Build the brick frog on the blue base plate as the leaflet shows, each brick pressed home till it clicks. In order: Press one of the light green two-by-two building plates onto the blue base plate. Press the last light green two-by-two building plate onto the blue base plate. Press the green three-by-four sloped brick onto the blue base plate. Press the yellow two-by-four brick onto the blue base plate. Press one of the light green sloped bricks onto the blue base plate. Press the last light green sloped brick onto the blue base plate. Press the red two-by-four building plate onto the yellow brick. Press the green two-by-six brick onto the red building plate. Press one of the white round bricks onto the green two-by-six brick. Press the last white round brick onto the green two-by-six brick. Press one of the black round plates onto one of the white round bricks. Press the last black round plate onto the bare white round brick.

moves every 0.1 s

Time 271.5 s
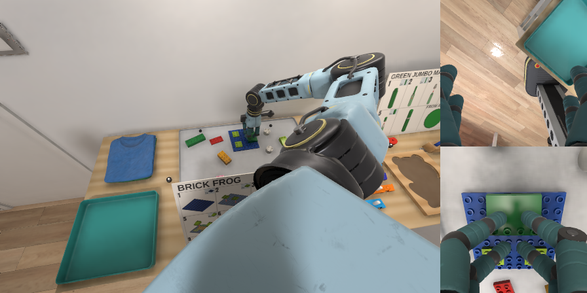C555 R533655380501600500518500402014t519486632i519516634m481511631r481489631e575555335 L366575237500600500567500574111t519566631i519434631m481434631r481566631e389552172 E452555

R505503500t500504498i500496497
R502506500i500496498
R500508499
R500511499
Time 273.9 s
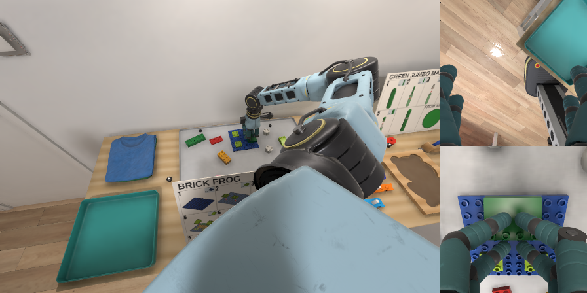C555 R533658381502600502518501402003t519490630i519509629m481511631r481489631e574557337 L366575238500600501567499574111t519566631i519434631m481434631r481566631e389552173 E452555

R500515498t500498501i500503502
Rt500498502
Ri500504503
Ri500505503
R499511499t500497503i500505504
R499507500i500506504
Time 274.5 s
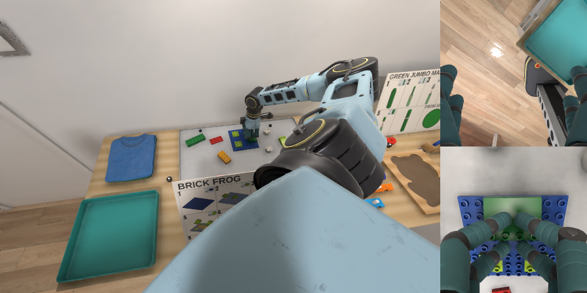C555 R533658381502600502518501402002t519490630i519509630m481511631r481489631e574557337 L366575238500600501567499574111t519566631i519434631m481434631r481566631e389552174 E452555

R500504500
R500502500t499496503i500507504
R500499499
R500497499t499495502i500507503
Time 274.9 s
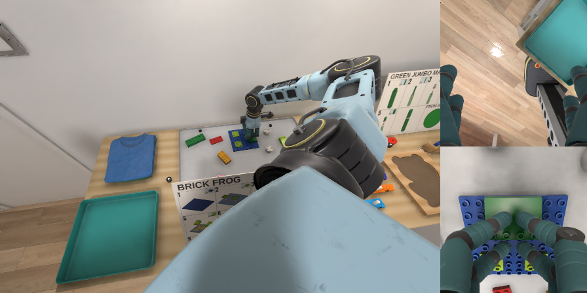C555 R533657380502600500518500402005t518490632i519511632m481511631r481489631e574556335 L366575237500600500567500574111t519566631i519434631m481434631r481566631e389552172 E452555

R500494499t499495502
R500491499t500496501
R500488499t500499499i500501500
R500485498t501502498i500497498
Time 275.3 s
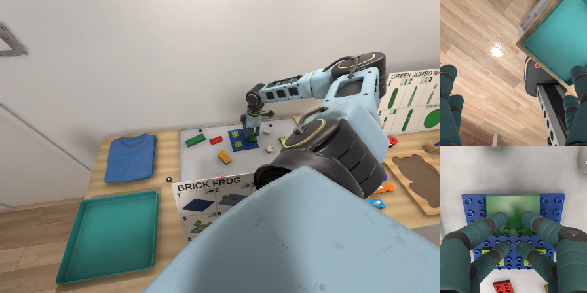C555 R533655380501600500518500402013t518486632i519515633m481511631r481489631e575554335 L366575237500600500567500574111t519566631i519434631m481434631r481566631e389552172 E452555

R498482496t500503498i500496498
R494480493500499501500t500502499
R485484485499495503500i500498499
R476489476498490505500
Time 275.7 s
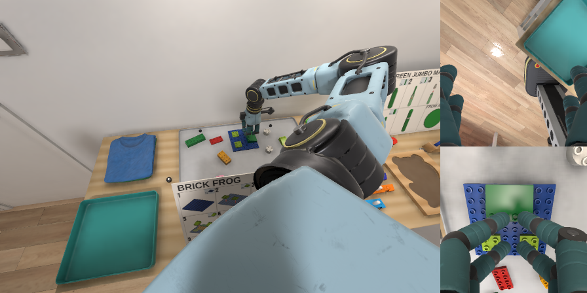C555 R530649377499600500521500402007t518488631i519512631m481511631r481489631e576551334 L366575237500600500567500574111t519566631i519434631m481434631r481566631e389552172 E452555

R468497468497485507500
R464502463497482509500t500494500i500506500m500506500r500494500
R462506461496480510500t500482500i500518500m500518500r500482500
R462507460496480510500t500473500i500529500m500529500r500471500
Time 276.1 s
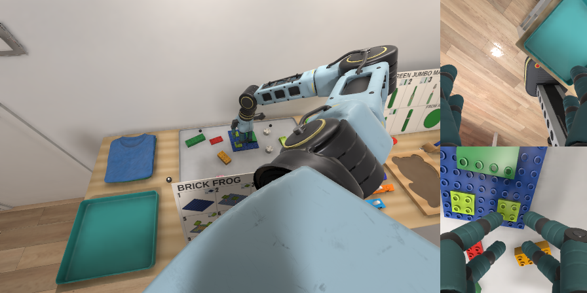C555 R519650366490599496540500408029t518477631i519522632m481521631r481479632e577550334 L366575237500600500567500574111t519566631i519434631m481434631r481566631e389552172 E452555

R461507461495480510500t500473500i500528500m500529500r500471500
R462507462495480509500
R464507465495482508500i500510499r500490499
R467507468495484507500
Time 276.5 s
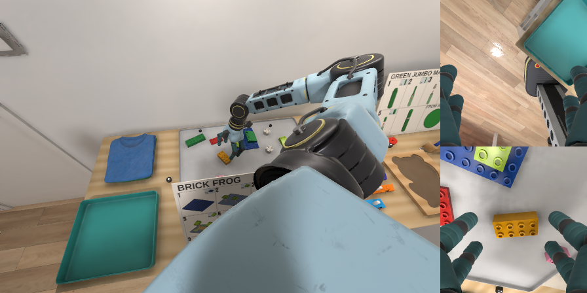C555 R506652354483598487559500419073t518455631i519544631m481544631r481455631e574555335 L366575237500600500567500574111t519566631i519434631m481434631r481566631e389552172 E452555

R474508475496490505500
R482507481498494503500
R490505489
hold
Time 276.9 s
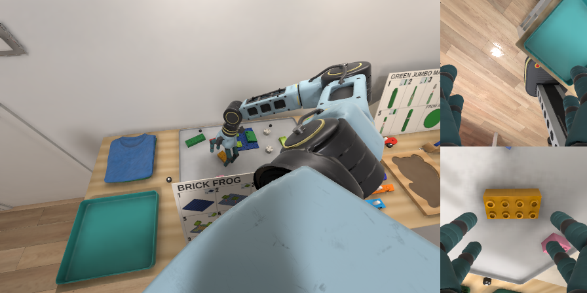C555 R500654348481597484564500424075t518455631i519546631m481545631r481454631e572560336 L366575237500600500567500574111t519566631i519434631m481434631r481566631e390552172 E452555

hold
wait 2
R500503499
R500506500500501500500
R500510500
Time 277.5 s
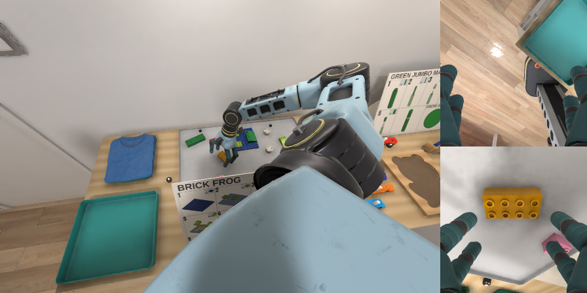C555 R500655348481597483564500423075t518455631i519546631m481545631r481454631e571560336 L366575237500600500567500574111t519566631i519434631m481434631r481566631e389552172 E452555

R501513500
R501513500
R501511499
R501507499
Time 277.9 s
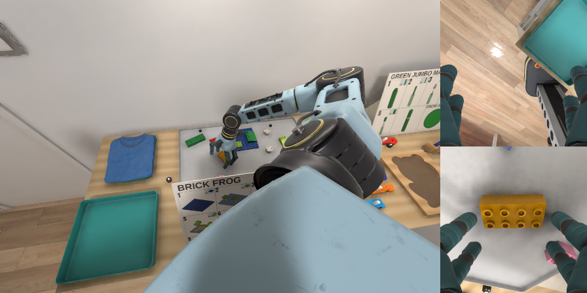C555 R500659348481597483564500423075t518455631i519546631m481545631r481454631e570563336 L366575237500600500567500574111t519566631i519434631m481434631r481566631e389552172 E452555

R501504499
hold
hold
hold
Rt500511500i500488500m500488500r500512500
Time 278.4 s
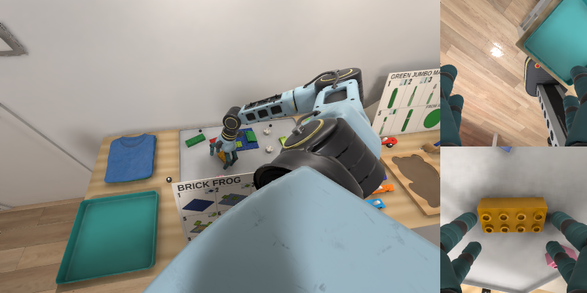C555 R500660348481597484564500423075t518455631i519546631m481545631r481454631e570564336 L366575237500600500567500574111t519566631i519434631m481434631r481566631e389552172 E452555

hold
Rt500511500i500488500m500489500r500512500
Rt500499500i500501500m500488500r500512500
R500496500m500488500r500512500
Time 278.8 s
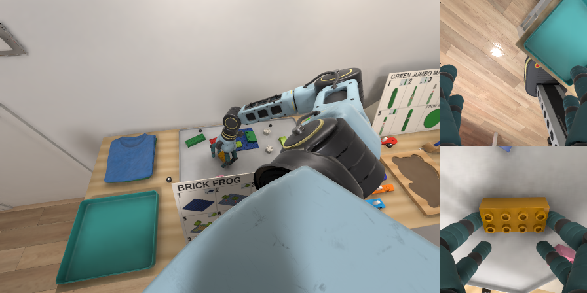C555 R500660348481597484564500423061t518463632i519539631m481532631r481468631e570564336 L366575237500600500567500574111t519566631i519434631m481434631r481566631e389552172 E452555

R501489500t500504499i500493499m500495499r500505499
R503480503500502500500t500515498i500478497m500485496r500515496
R508471510500504500500t500523495i500466492m500475490r500525490
R514470519500509500500t500525494i500463490m500474489r500526489
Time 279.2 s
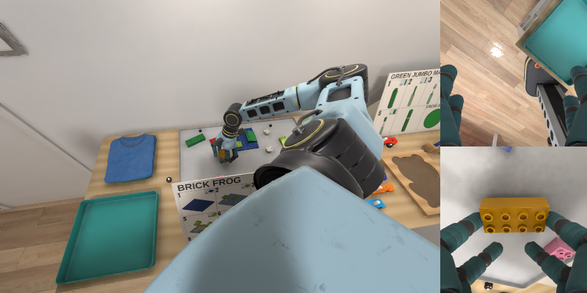C555 R501655349480597484562500422058t518464631i519538631m481515628r481485628e572560336 L366575237500600500567500574111t519566631i519434631m481434631r481566631e390552172 E452555

R521474528500515500500t500528492i500459487m500480490r500520490
R527482534500520500500t500527493m500490496r500510496
R531489539500522501500
R533493541500523501500
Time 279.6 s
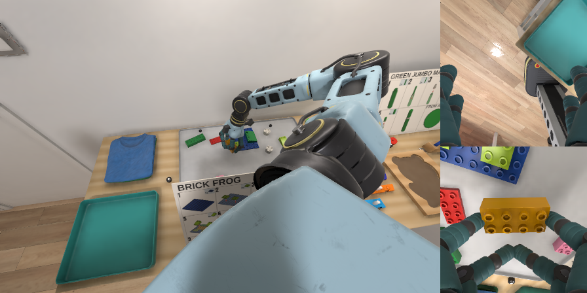C555 R508648359478597488546500411057t518465630i519538631m481506625r481494624e576552334 L366575237500600500567500574111t519566631i519434631m481434631r481566631e389552172 E452555

R533494543500523500500
R532496541500521500500
R530500537500518500500
R524507528501513500500
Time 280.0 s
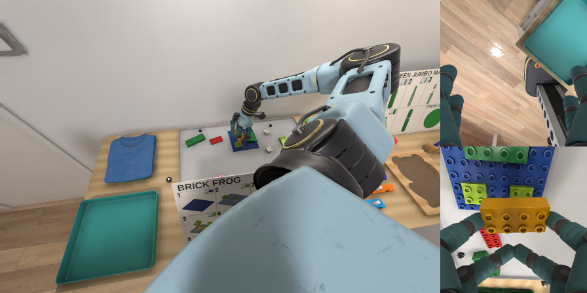C555 R518647373475597493524499403057t518465630i519538631m481506625r481494625e577549333 L366575237500600500567500574111t519566631i519434631m481434631r481566631e389552172 E452555

R516514517
R508515508
hold
hold
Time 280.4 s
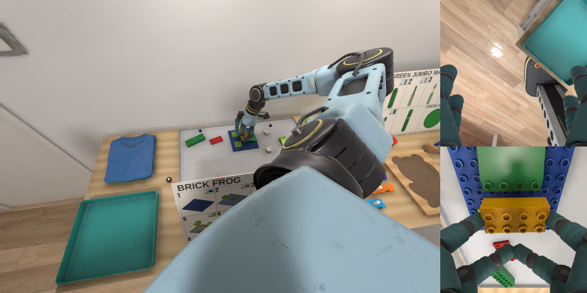C555 R522652378474597495518500402057t518465630i519538631m481506625r481494625e576552334 L366575237500600500567500574111t519566631i519434631m481434631r481566631e389552172 E452555

hold
hold
R499503500499500498500
R498507501499500497500
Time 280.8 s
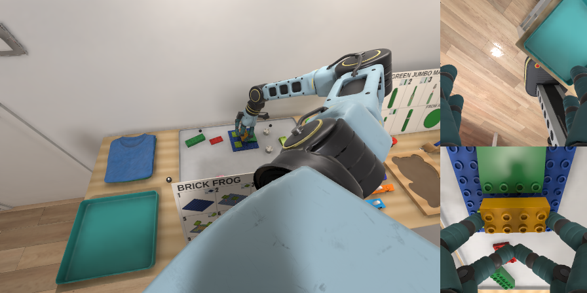C555 R522652378475597495518499402057t518465630i519538631m481506625r481494625e576552334 L366575237500600500567500574111t519566631i519434631m481434631r481566631e389552172 E452555

R498509501499500497500
R499509500
R501507499
R503505499
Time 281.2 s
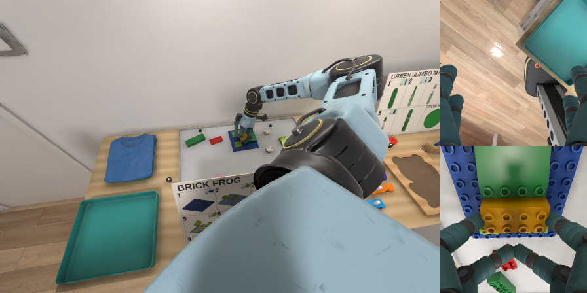C555 R521655378477597494518498402057t518465630i519538631m481506625r481494625e574556335 L366575237500600500567500574111t519566631i519434631m481434631r481566631e389552172 E452555

R503504500
R502504500
R501505500
R500505499
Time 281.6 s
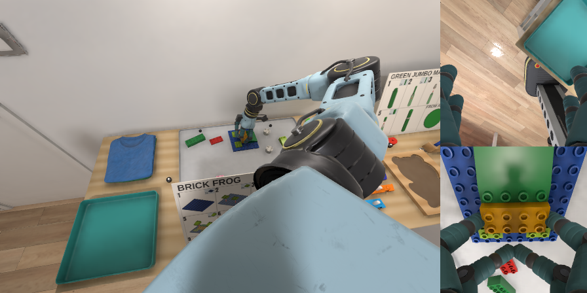C555 R522657378477597494518498402057t518465630i519538631m481506625r481494625e574556335 L366575237500600500567500574111t519566631i519434631m481434631r481566631e389552172 E452555

R500504499
R500503499
R500502499
hold
